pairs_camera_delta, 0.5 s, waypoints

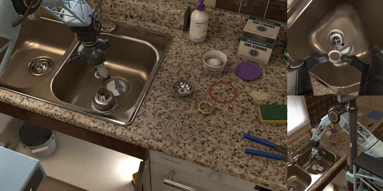R -171 -86 1436, 9 58 81, -49 -68 55, 33, tips 0 -30 158, 30 106 170, 0 26 159, -30 105 171. Camera 2028, -4 -61 -79

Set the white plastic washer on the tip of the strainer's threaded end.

position x=-4 y=+50 z=+69 rotation rx=+0.3 ry=-0.1 rz=-0.1 grip=-15 thumb thumb_x=+0 thumb_y=+2 thumb_z=-1 index index_x=+0 index_y=+0 index_z=+0 middle middle_x=+0 middle_y=-3 middle_z=-1 ring ring_x=+0 ring_y=+0 ring_z=+0
